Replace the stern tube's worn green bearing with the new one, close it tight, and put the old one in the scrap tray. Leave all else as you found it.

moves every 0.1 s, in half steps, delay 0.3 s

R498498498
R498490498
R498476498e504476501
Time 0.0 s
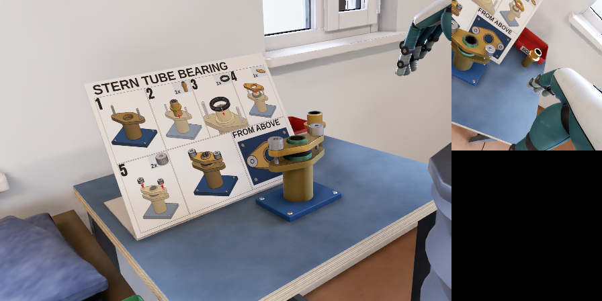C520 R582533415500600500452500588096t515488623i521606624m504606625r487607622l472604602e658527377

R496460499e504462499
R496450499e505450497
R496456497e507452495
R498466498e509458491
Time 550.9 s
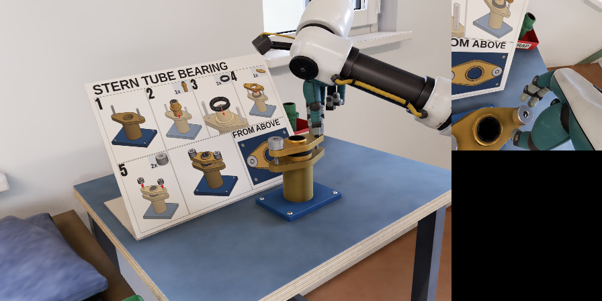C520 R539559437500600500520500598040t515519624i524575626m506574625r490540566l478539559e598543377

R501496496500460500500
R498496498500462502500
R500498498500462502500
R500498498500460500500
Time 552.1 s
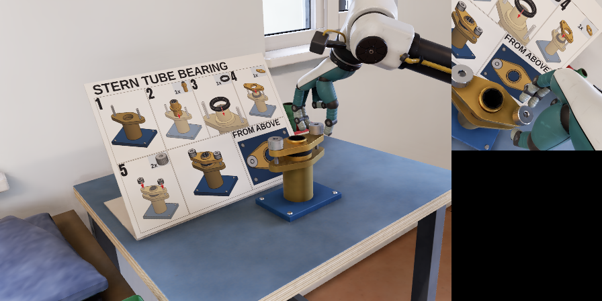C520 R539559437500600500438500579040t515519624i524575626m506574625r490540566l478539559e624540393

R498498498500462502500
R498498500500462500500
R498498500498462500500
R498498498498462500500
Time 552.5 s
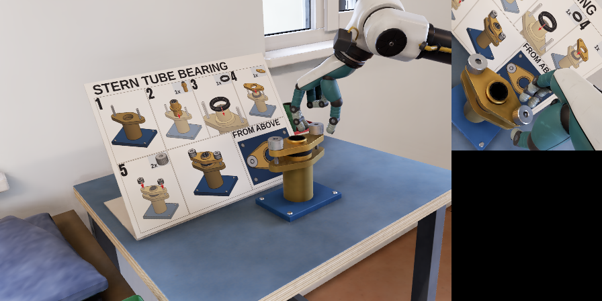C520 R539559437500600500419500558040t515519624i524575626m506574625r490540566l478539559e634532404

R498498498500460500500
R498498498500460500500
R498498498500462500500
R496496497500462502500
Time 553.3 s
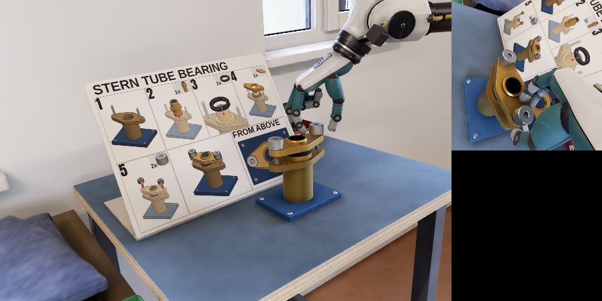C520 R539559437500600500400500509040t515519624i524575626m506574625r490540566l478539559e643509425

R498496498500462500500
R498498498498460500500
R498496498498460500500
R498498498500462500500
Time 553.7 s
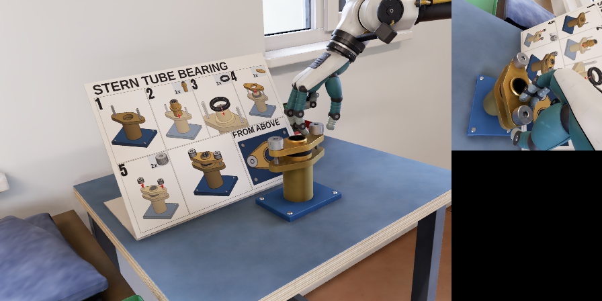C520 R539559437500600500403500477040t515519624i524575626m506574625r490540566l478539559e641503430

R498498498500460500500
R498498498500460500500
R498496498500462500500
R498496498500462500500
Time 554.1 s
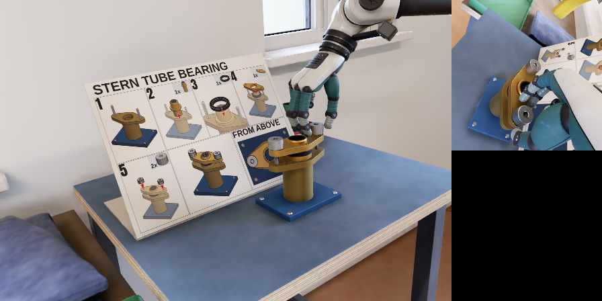C520 R539559437500600500411500454040t515519624i524575626m506574625r490540566l478539559e636505431

R498496498500460500500
R498496498500460498500
R500496498500462498500
R500498498500462500500
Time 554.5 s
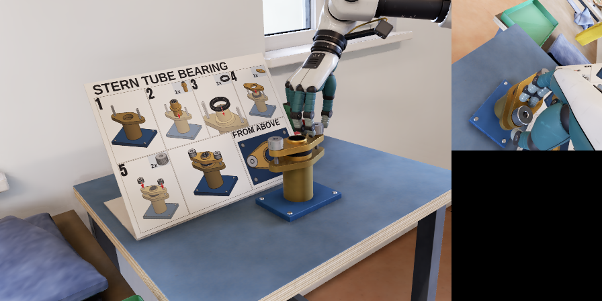C520 R539559437500600499431499428040t515519624i524575626m506574625r490540566l478539559e629510429

R500498498502462500500
R500496498502460500500
R500496498500460498500
R498498498500464498500
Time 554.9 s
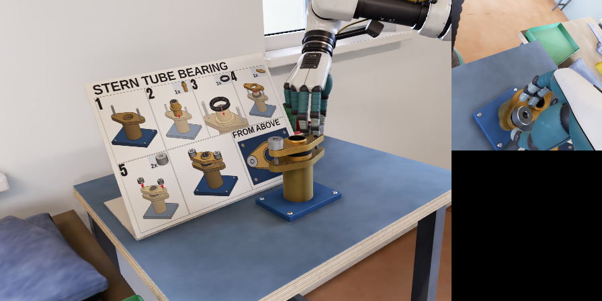C520 R539559437500600499454500411040t515519624i524575626m506574625r490540566l478539559e620516427

R498498498500478500500
R500496498500492500500
R502496498
hold
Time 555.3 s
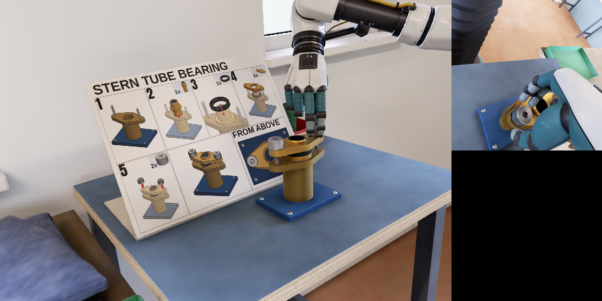C520 R539559437501600500476500403040t515519624i524575626m506574625r490540566l478539559e609519424

Rt500505500i500494500m500495500
hold
Rt500505500i500494500m500495500
Rt500504500i500494500m500495500
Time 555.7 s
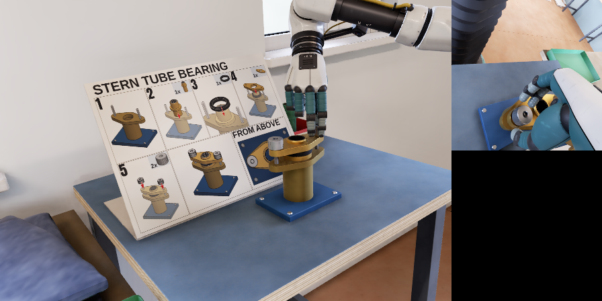C520 R539559437501600500480500402040t515519624i524574626m506574625r490540566l478539559e608520423

Rt500504500i500494500m500495500
Rt500504500i500494500m500495500
Rt500504500m500495500
Rt500499500i499499499m500495500
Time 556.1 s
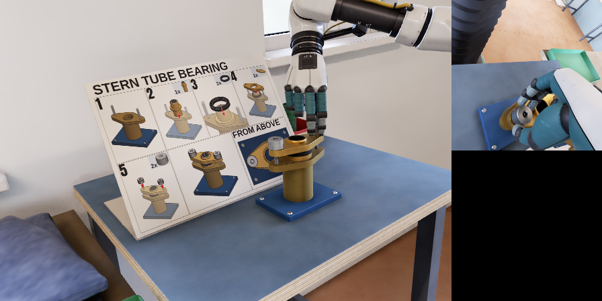C520 R539559437501600500480500402026t515525624i524566626m506567625r490540566l478539559e608520423

Rt500505499i499495499m500499499
Rt501512497i499492498m500497498r500500498l501500498
Rt501514497i499492498m500496498r500500497
Rm500495498r500500497l501500497
Rt501513497i498491498m500494498r500500497
Ri498491497r500500497l501500498
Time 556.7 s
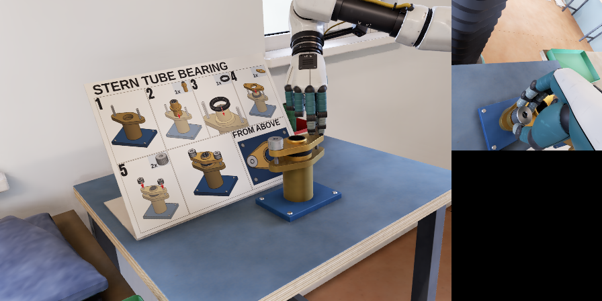C520 R539559437501600500480500402021t515527624i524563626m506563625r490540565l478539559e608520423

Rt502514496r500500497l500500498
R500498498500502500500m500493497r500500497l500500498
R500498498500516500500i498490497r500501497l500500498
R500496498502530500500t502515496l500501498
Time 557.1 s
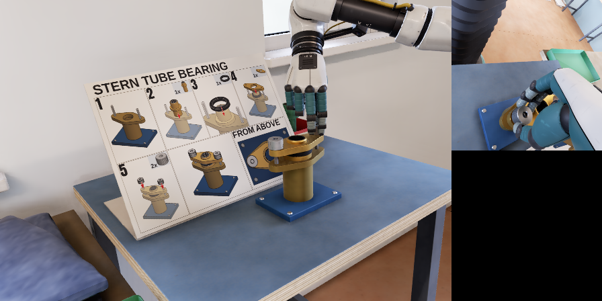C520 R539559437501600500480500402020t515528624i524563626m506563625r490540561l479540556e608520423

R500496498502538500500r500501498l500501498
R501498496500540500500t502517495i498489497m499493497r500501499
R501498496500540500500t502518495m499492497r500501499l500501499
R501496496500538500500r499501499
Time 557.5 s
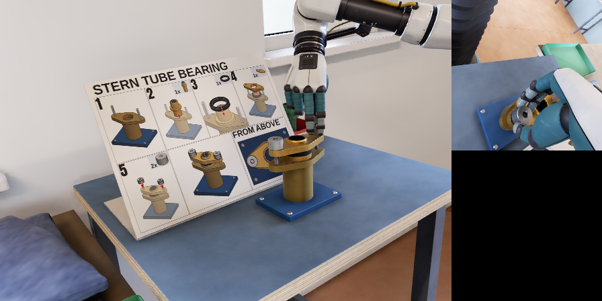C520 R539559437501600500469500405020t515528624i524563626m507563625r490541558l479540553e612519424

R499496496500538500500t503518495r499501499
R499496496500538502500
R500496498500540502500
R500496498500540500500
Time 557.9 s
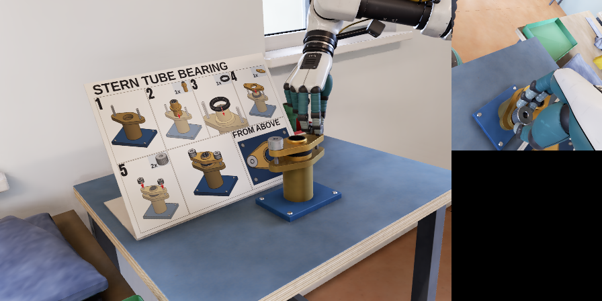C520 R539559437501600500447501415019t514528624i524562626m506563625r490542557l478541551e622515427

R500496498500540500500
R500498498500540500500
R500498498500540500500
R500498498502538500500
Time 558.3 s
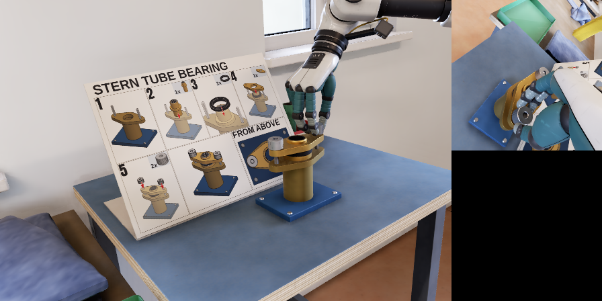C520 R539559437501600499423500436019t514528624i524562626m506563625r490542556l478541551e631509430

R500498498502538500500
R500498498500540500500
R500498498500540500500
R501496496502538500500
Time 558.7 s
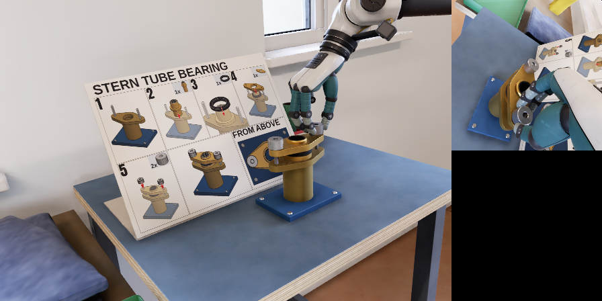C520 R539559437501600499408500461019t514528624i524562626m506563625r490542556l478541551e638504431

R501498496502538500500
R501498496500540498500t505518495r500501500
R500496498500540498500
R499498496500540500500
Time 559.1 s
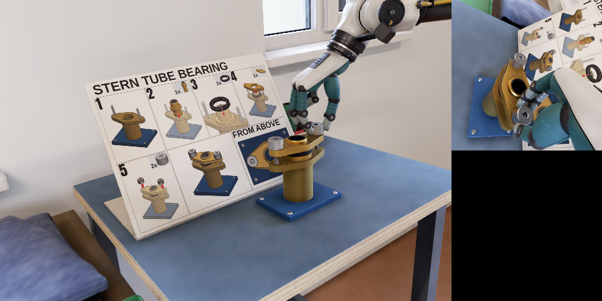C520 R539559437500600499401500488019t514528624i524562626m506563625r490542556l478541551e642504430

R501498496500540500500
R501498496500540498500
R499498496502540498500
R499498496502540498500
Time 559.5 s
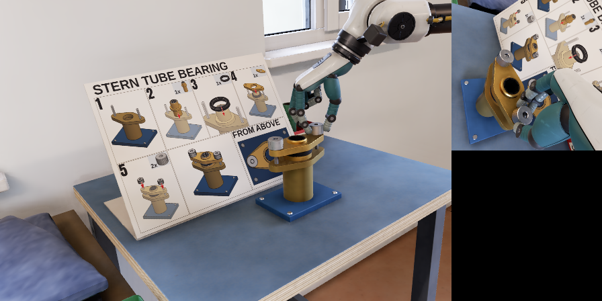C520 R539559437500600499401500516019t515528624i524562626m506563625r490543556l478541551e643511424

R499498496500540498500
R499498496500540498500
R499498496500540498500
R499498496500540498500
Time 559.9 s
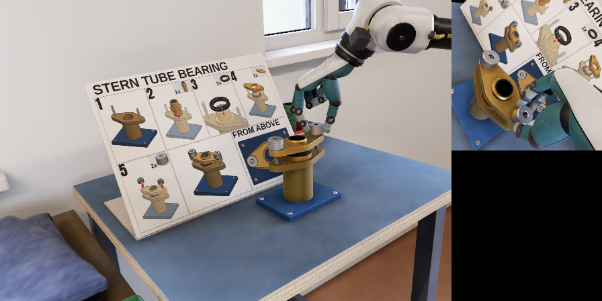C520 R539559437499600499410500544019t515529624i524562626m506563625r490543556l478541551e640524413

R499498496500540498500
R499498496500540498500
R499498496500540498500
R499498496500540498500
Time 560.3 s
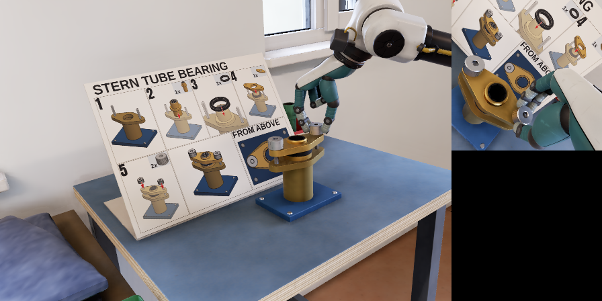C520 R539559437499600499426500567019t515529624i524562626m506563625r490543556l478541551e632535401

R499498496500540498500
R499498496500540500500
R499498496500540500500
R499498496498540498500
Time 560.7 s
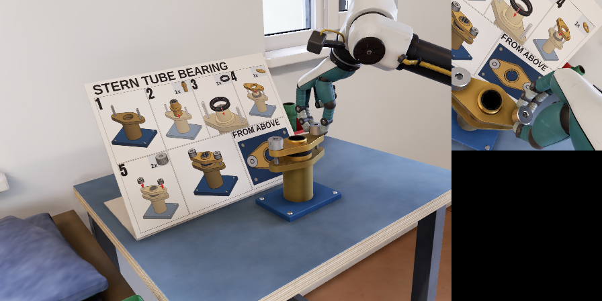C520 R539559437499600500448500585019t515529624i524563626m506563625r490543556l478541551e622541390

R499498496498538498500
R499498496498540498500
R499498496500540498500
R499498496500540498500
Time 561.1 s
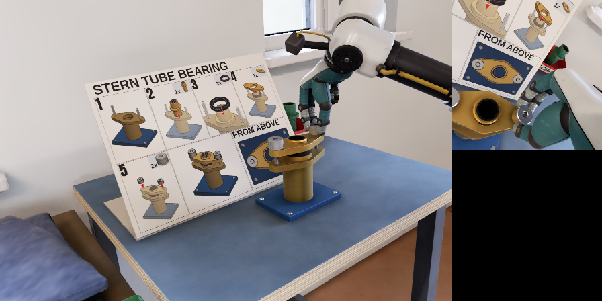C520 R539559437498600500471500596019t515529624i524563626m506563625r490543556l478541551e613544382

R499498496498540498500
R499500496498536498500
R499500496500522498500
hold
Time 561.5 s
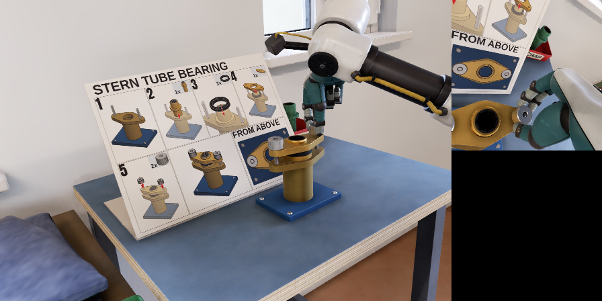C520 R539559437499600500502500600019t516528624i524563626m506563625r490543556l478541551e604544378

R499498496498502500500
hold
hold
Rt502513496i498491497m500494498
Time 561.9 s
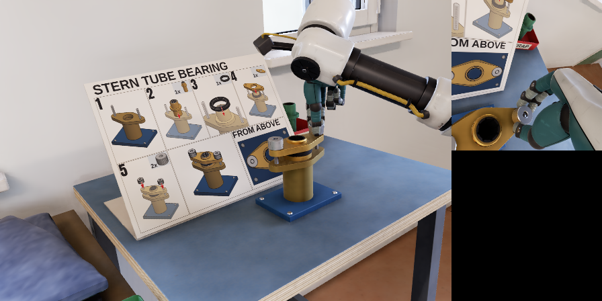C520 R539559437499600501520500598019t516528624i524563626m506563625r490543556l478541551e599544377

Rt501504499i499497499m500498499
Rt500499500i500501500m500501500
Rt500497500i500503500m500503500
Rt500495500i500504500m500505500
Rt500490500i500513499m500511500r500499502l500499501
Rt500494500i499511499m500510500r500498506l501498505
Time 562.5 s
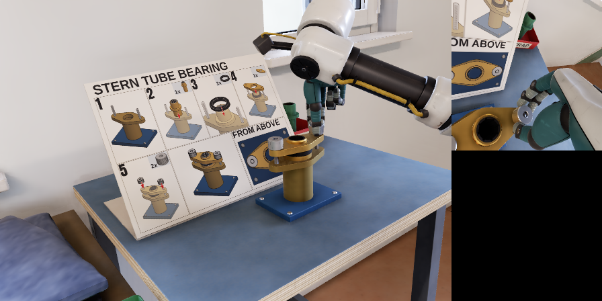C520 R539559437499600500520500598022t515527624i524565626m506565625r490543556l478541551e599543377

Ri499505499m500505500r500499504l500499504
hold
Ri500498500m500499500r500500502l500500502
hold
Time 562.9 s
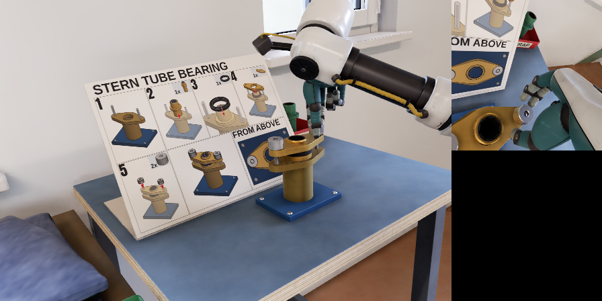C520 R539559437499600499520501598040t515519624i524575626m506574625r490541559l478540553e599543377

Rr500500502
Rr500500502l501500502
Rr500500502
Rr500500502
Rl500500501
Rr500499501
Rl500499501
R500498500
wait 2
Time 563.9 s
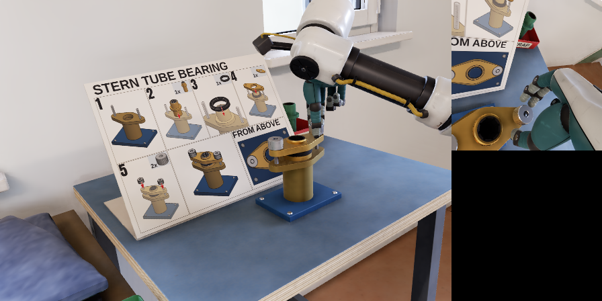C520 R539559437499600499520501598040t515519624i524574625m506575625r490541565l478540559e599543378

hold
R501496496500484500500
R500496498500468500500
R500498498500460500500
R500498498502460500500
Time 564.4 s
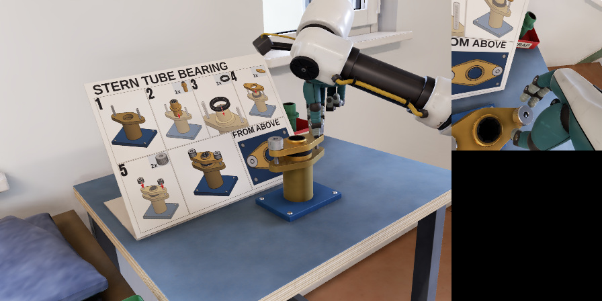C520 R539559437499600499520501598040t515519624i524574625m506575625r490540566l478539560e599543378

R500496498502462500500
R498496498500462500500
R498498498500462500500
R501498496500460500500
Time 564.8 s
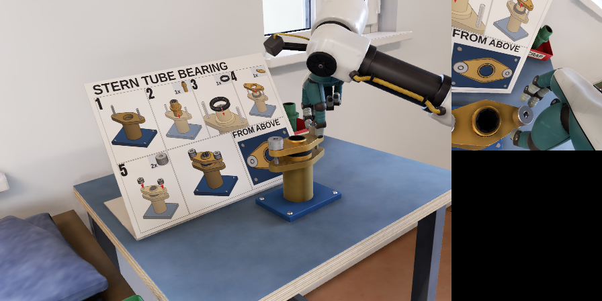C520 R539559437500600500495500600040t515519624i524574625m506575625r490540566l478539560e606544379

R500496498500460502500
R500496498500460502500
R498498498500462500500
R498498498500462500500
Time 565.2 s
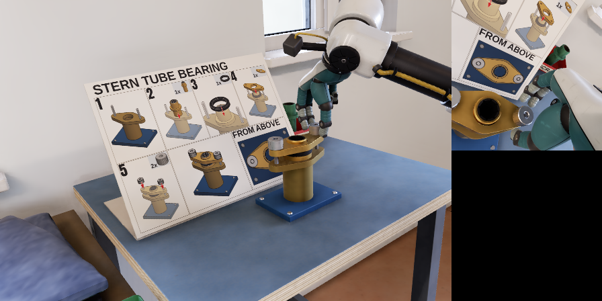C520 R539559437500600500467500594040t515519624i524574625m506575625r490540566l478539560e614543384

R498496498500460500500
R498496498500460500500
R498496498500462502500
R498498498498462502500
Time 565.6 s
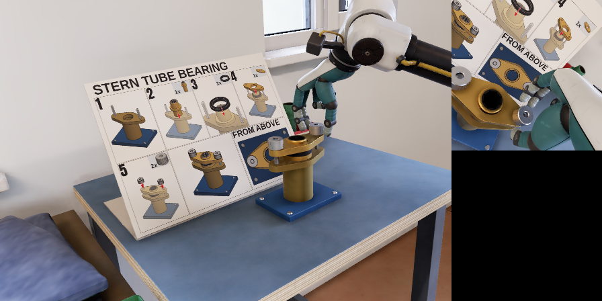C520 R539559437500600500442500581040t515519624i524574625m506575625r490540566l478539560e624540392

R500498498498460500500
R498496498500462500500
R498496498500462500500
R498498498500460500500
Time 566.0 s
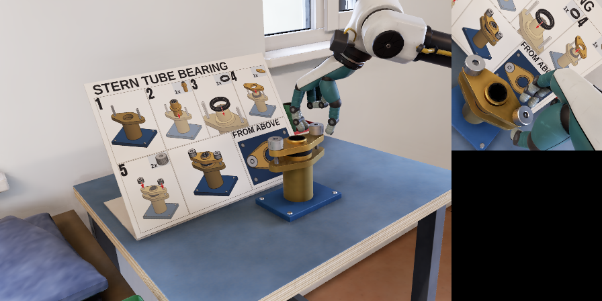C520 R539559437500600499421500561040t515519624i524574625m506575625r490540566l478539560e634532404

R498498500500462500500
R498498498500462502500
R498496498500460502500
R498496498500460500500
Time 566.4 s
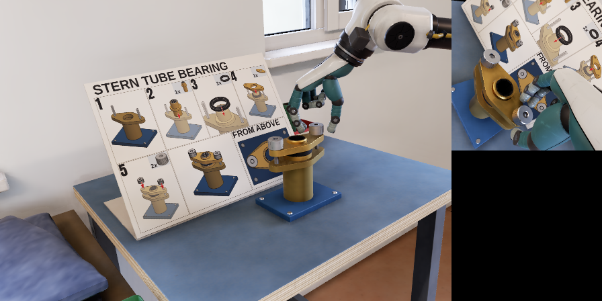C520 R539559437501600500407501536040t515519624i524574625m506575625r490540566l478539560e640521416

R496496497500462500500
R496496497498462500500
R498498498498460500500
R498498500500460500500
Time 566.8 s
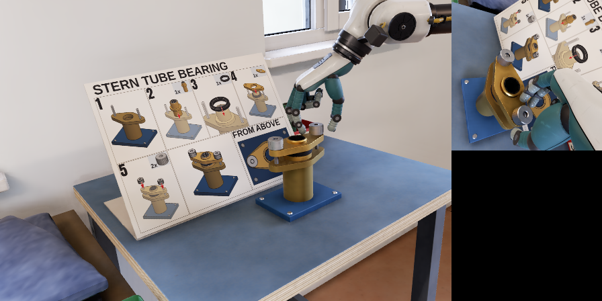C520 R539559437500600500400500509040t515519624i524574625m506575625r490540566l478539560e643509425

R498498500500462500500
R498498500500462500500
R498498498500460500500
R498498498500460500500
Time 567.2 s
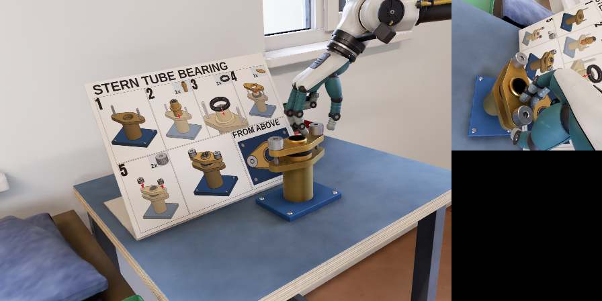C520 R539559437501600499402500480040t515519624i524574625m506575625r490540566l478539560e641504430

R498498498500460500500
R500498498500462500500
R501498496500462500500
R500496498500460500500
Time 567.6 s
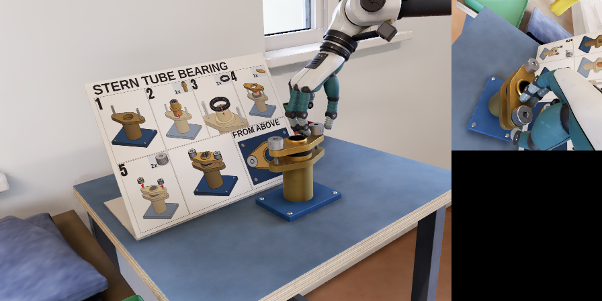C520 R539559437500600500411500454040t515519624i524574625m506575625r490540566l478539560e636505431

R498496498500460500500
R498498498500460498500
R498498498500462498500
R498496498500462500500
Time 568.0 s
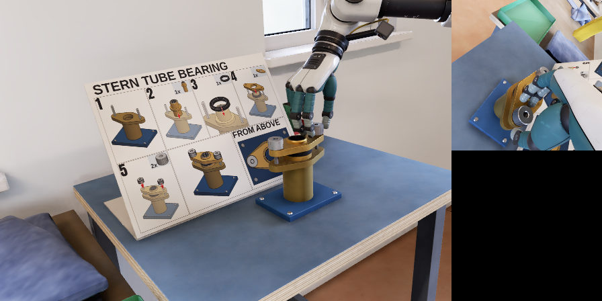C520 R539559437500600500428500431040t515519624i524574625m506575625r490540566l478539560e629510429

R499496496500460500500
R500496498500460500500
R500498498500462498500
R500498498500464498500
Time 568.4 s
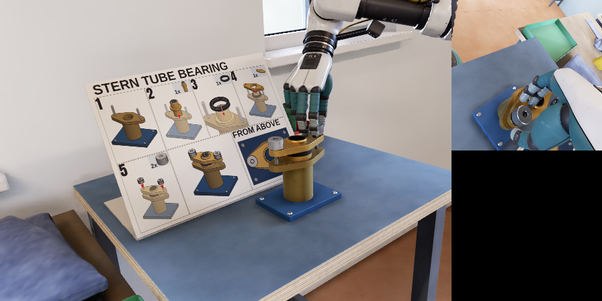C520 R539559437500600500450500413040t515519624i524574625m506574625r490540566l478539560e619516427

R501496496500478500500
R500496498502492500500
hold
hold
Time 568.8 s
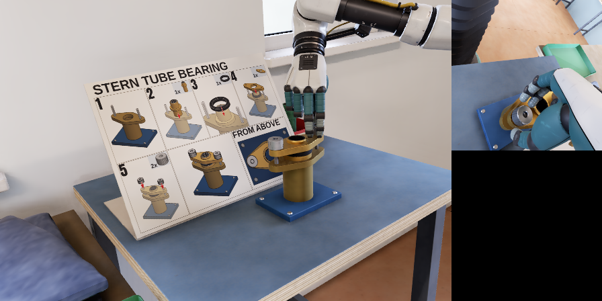C520 R539559437501600500476500403040t515519624i524574625m506575625r490540566l478539560e609520423

Rt500505500i500495500m500495500
hold
Rt500505500i500495500m500495500
Rt500504500i500495500m500495500
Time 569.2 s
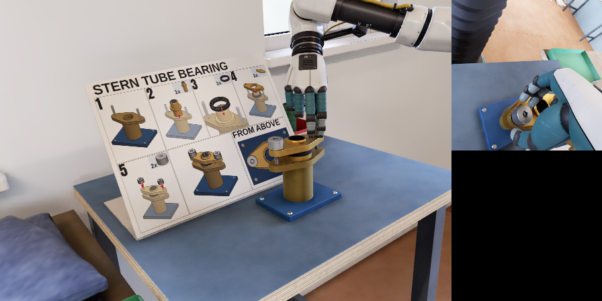C520 R539559437500600500480500402040t515519624i524574625m506575625r490540566l478539560e608520423

Rt500504500i500495500m500495500
Rt500504500i500495500m500495500
Rt500505500i500495500m500495500
Rt499500500i500499500m500495500
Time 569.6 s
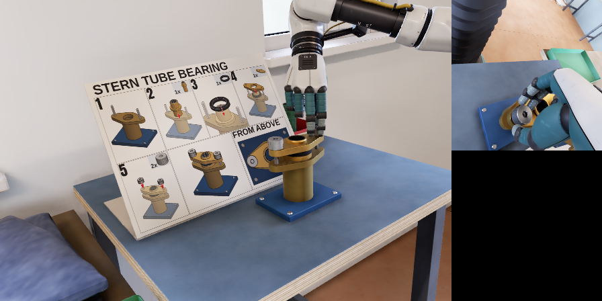C520 R539559437500600500480500402028t515525624i524568625m506568625r490540566l478539560e608520423

Rt500504499i500497499m500498499
Rt501511497i499495498m500496498r500500498l501501498
Rt501517495i499492498m500494497r500500497
Rr500500497l501501497
Rt501516496i499491498m500493497r500500497
Rm500492497r500500497l500500498
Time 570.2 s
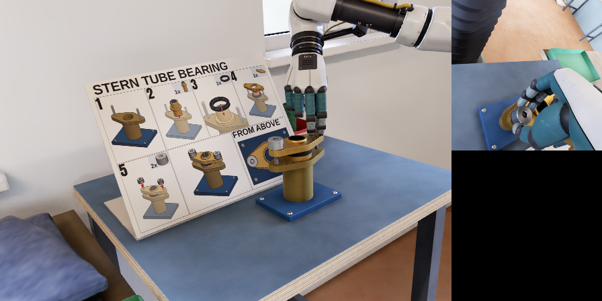C520 R539559437500600500480500402021t515527625i524564625m506563626r490540565l479539559e608520423

Ri498491497r500500497l500500498
Rt502517495r500500497l500500498
Rr500501497l500501498
R500496498500502500500l500501498
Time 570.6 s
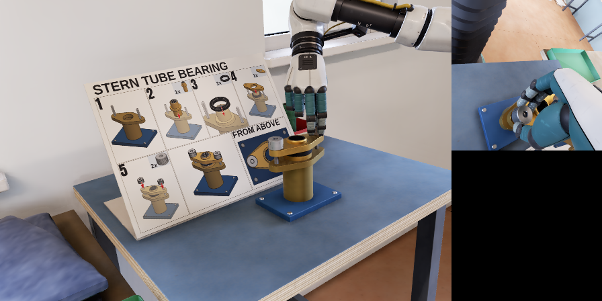C520 R539559437500600500480500402020t515529624i524563626m506563625r490540562l479540556e608520423

R500496498500516500500r500501498l500501498
R500496498500530500500
R500496498500538500500
R501496496500540500500r500501499l500501499
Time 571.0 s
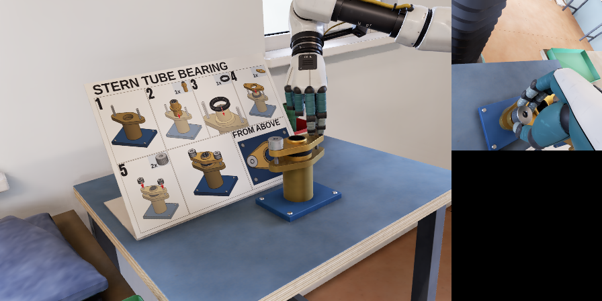C520 R539559437500600500480500402019t515528624i524563625m506563625r490541558l478541553e608520423

R501496496500540500500
R501496496500538500500
R501496496500538500500
R501496496500540500500
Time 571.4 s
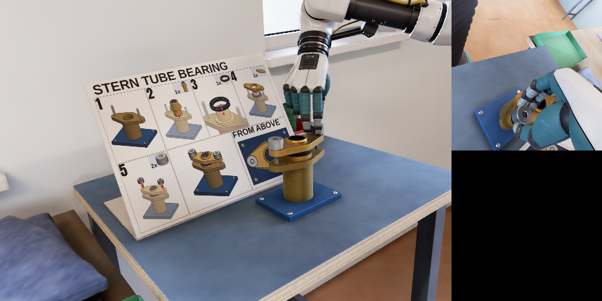C520 R539559437501600500456500410019t515528624i524563625m506563625r490542557l478542552e617517426

R501496496500540502500
R500496498500540502500t504518494m499492496r499501499
R500496498500540500500
R501496496502540500500
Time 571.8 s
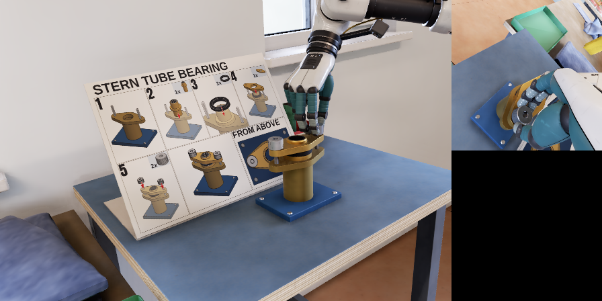C520 R539559437501600500433501426020t514528624i524563625m506563625r490542556l478542551e626512428

R499496496502538500500
R499496496500538500500
R499496496500540500500
R500496498500540500500
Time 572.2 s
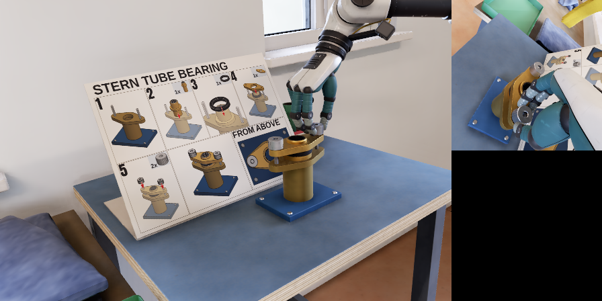C520 R539559437501600499415500448019t515529624i524563625m505562625r489543556l478542551e635507430

R500496498502538500500
R498496498502538500500
R499498496500540500500
R499498496500540500500
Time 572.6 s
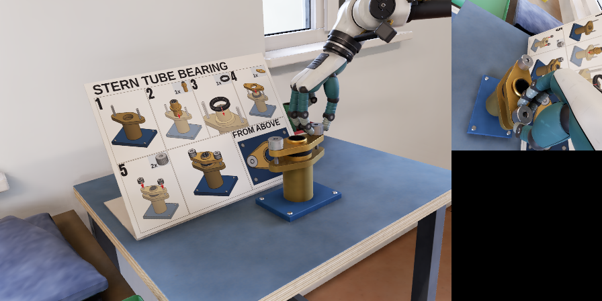C520 R539559437501600499403500474019t515529624i524563625m505563625r489543556l478542551e640504430

R499496496502540500500
R501496496502540500500
R501496496500540498500
R499496496500540498500
